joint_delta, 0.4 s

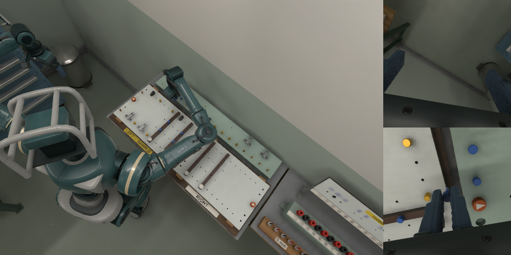R joints 92 40 -80 92 -89 101 -16, 500 -193 61, 2 0 -100, 93 -37 2, 12. L joints -1 121 21 111 126 -95 29, 339 362 195, 0 0 -100, 0 100 0, 110. Torso joints 258. Base. Camera -59 -402 1047, 40 6 -91, 34 -94 9

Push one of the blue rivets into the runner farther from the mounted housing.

R484690525669529513481489 B500500500
